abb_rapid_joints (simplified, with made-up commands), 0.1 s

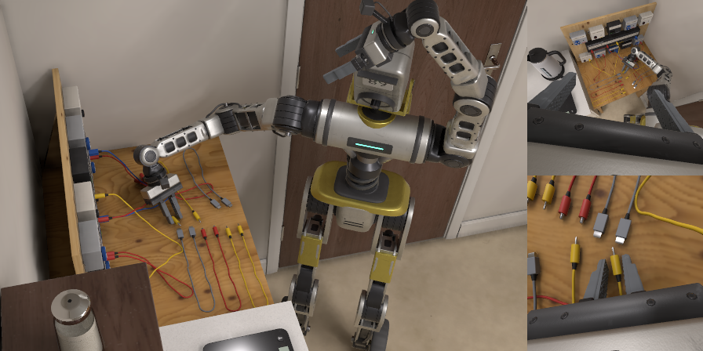R joints -40 40 53 88 88 -94 -95, 196 -523 18, 31 48 -82, 84 -55 -1, 22. L joints 155 1 -85 37 -22 93 -25, 273 -103 735, 4 -75 -67, -99 6 -12, 110. Torso joints 473. Base. Camera 1516 1 1646, -69 -14 -71, -24 97 5
T_ROB_R: MoveAbsJ [-39.8,40.3,53.4,87.8,88.4,-93.7,-95.3], v10, fine, tool0;
T_ROB_R: g_MoveTo 22.0;
T_ROB_L: MoveAbsJ [155.1,0.8,-85.4,37.2,-21.9,92.7,-24.8], v10, fine, tool0;
T_ROB_L: g_MoveTo 110.0;
Set_torso [473.1];
Set_base [0.0,0.0,0.0];

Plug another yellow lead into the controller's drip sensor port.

T_ROB_R: g_MoveTo 4.5;
Set_base [0.1,-0.2,0.0];
